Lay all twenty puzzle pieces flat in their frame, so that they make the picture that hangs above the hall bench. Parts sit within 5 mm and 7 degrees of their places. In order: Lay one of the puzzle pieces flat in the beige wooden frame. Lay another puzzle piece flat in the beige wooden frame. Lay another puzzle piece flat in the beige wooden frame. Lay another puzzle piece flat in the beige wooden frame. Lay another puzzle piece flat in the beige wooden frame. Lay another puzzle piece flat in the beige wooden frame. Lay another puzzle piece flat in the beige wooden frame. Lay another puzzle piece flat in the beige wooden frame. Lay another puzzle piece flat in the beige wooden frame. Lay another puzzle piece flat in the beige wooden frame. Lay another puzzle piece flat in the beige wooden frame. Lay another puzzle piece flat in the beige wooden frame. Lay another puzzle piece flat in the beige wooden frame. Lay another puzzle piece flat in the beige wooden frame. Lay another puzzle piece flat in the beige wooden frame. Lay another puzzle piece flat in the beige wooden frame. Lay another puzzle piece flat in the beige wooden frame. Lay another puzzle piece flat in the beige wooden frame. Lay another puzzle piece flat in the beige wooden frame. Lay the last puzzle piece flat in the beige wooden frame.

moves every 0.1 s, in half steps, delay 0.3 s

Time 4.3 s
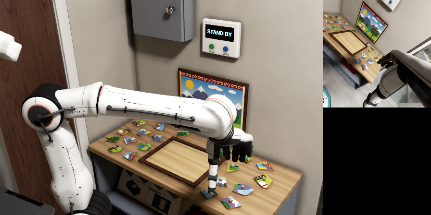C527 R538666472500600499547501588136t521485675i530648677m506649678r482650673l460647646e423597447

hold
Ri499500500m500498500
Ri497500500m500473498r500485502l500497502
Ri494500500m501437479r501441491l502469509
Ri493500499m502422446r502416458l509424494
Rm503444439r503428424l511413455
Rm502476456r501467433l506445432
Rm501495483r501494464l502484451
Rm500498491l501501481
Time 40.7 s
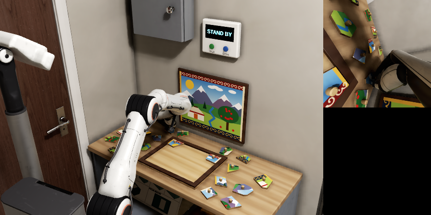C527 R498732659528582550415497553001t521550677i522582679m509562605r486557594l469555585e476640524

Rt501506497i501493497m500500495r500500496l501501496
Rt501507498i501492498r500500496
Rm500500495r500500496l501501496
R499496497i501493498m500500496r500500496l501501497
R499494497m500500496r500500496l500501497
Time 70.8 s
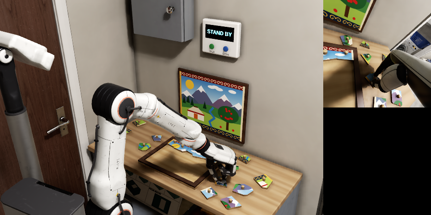C527 R551732547504600500598496521000t521550677i523580679m509561605r486557594l470555584e461609473

Rt501508497i501490496m500499495r500500496l501500496
Ri501491497r500500496l501501496
Rm500500495r500500496l501501496
R498500499m500500495r500500496l501501496
R498498499
R499492497t501507498m500500496r500501496l500501497
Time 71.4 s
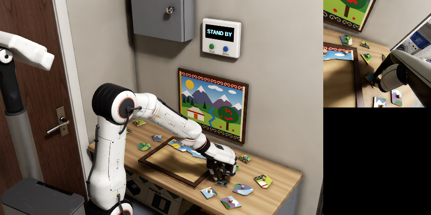C527 R552732547504600500598497521000t521551677i523579679m509561601r486557590l470556581e461609473

R498484499t500505499i501493498m500501497r500501497l500501497
R497472501i501494498m500502498r500502498l500501499
R494464506500502500500m500501500
R476460526500508500500i501495498m500500501r500501501l500500502
R454460550500514500500t501506498m500500502
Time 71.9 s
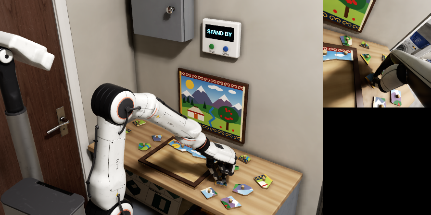C527 R551730547504600500598496521000t521550677i523578679m509562595r486558584l470558576e459608472

R435460576500520500500
R422464590499522502500t501506498i501494498
R416478597499522502500t501507498i501493498m500500499l501500500
R413492598499524502500i501492498m500500498r500500499l501500499
R413500598499524502500t501508498m500500497r499501498l501500498
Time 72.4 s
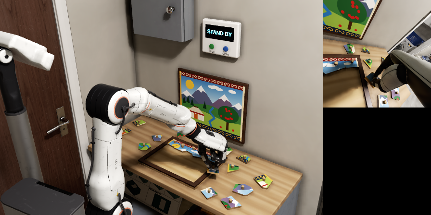C527 R540719560505600500600495508000t521550677i523579679m509563596r486559585l469558577e457609475

R417502596499524502500m500500497r499501497l500501498
R419506592501524503500l500501498
R418510594501522503500r500501498
R418514594501522503500
R422518587501522503500
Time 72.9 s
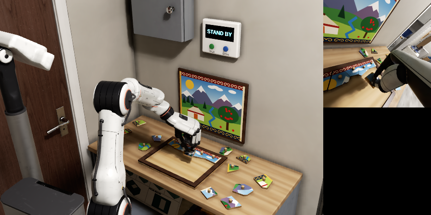C527 R517717585505600498599495485000t521550677i523578679m509563593r486560583l469558575e457615497

R437526568501518503500
R458532547501514503500
R480530523
R494522506
R499510497
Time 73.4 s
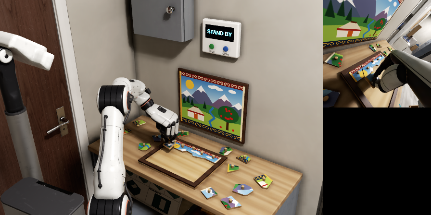C527 R497722607504600497594495465000t521550677i523578679m509563593r486560582l469559574e453630520

Rt501507499i501493498m500501499
Rt501505499i501495498m500500501r500499501l501499501
Rm500500502r500499502l501499502
Rm500499503r500499503
Rl501499502
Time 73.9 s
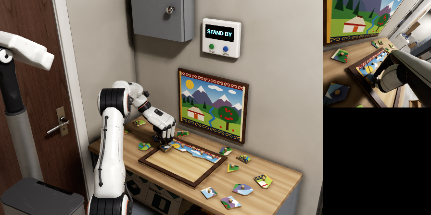C527 R495726609503600498593496464000t521550677i523578679m509563592r486560582l469559574e452631521

hold
R502498497
hold
hold
Rm500500501r500500501
hold
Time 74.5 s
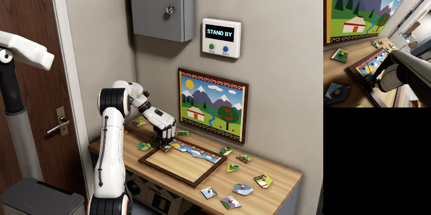C527 R495727609503600498593496464000t521550677i523579679m509562595r486559585l470557577e453631521

R502500497501500503500
R506500494502502505500
R508502493503502506500
R505504496
R502504497
R501506498
R500506500
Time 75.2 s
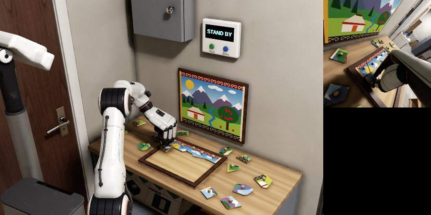C527 R496728609500600499593500463000t521550677i523579679m509562596r486559586l470557577e454631520

R501504503
R502502505
R502500505
R501500503
hold
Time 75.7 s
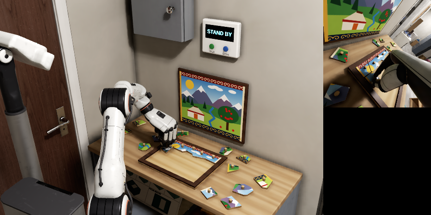C527 R496729610500600499593500463000t521550677i523579679m509562596r486559586l470557577e454632522

Rt501503499i500497499
R502496497t501500500i500500501
Rt500499500i500501500
Rt500498500i500501500
Rt500497500i500502499
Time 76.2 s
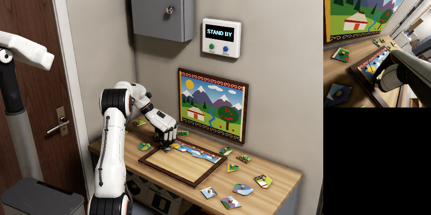C527 R496730610500600499593500463000t521550677i523579679m509562596r486559586l470557577e454632522

Rt500497500i500503500
R499492497t500494500i499509500m500500503r500500503l500499502
R499484497t501497500i499508500r500498504l500500504
R506472494i499506499m500500503r500498505
R518462487500496500500m500500503r500499504l500500502
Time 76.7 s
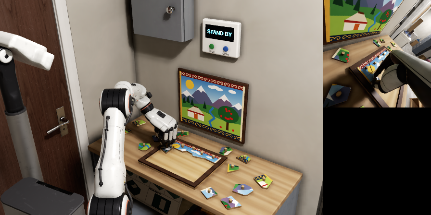C527 R496729610500600499593500463004t521546677i523582679m509562596r486559586l470557577e454632522

R540462474500492500500m500500503r500500503l500500502
R561472461499488497500m500500503r500500503l500500502
R577480452499484497500m500500503
R582486447501482498500l501499502
R584488448501484498500m499500502
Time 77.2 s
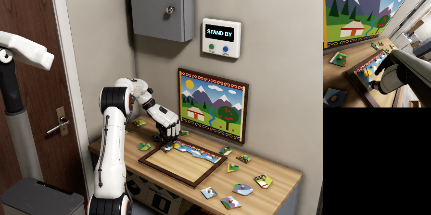C527 R502722607500600499594500467010t522544677i522589678m509562602r486557592l469556582e456626515

R587490448501484498500
R584492448499484497500
R586496445499484497500
R585498447501484498500
R585500447502484497500
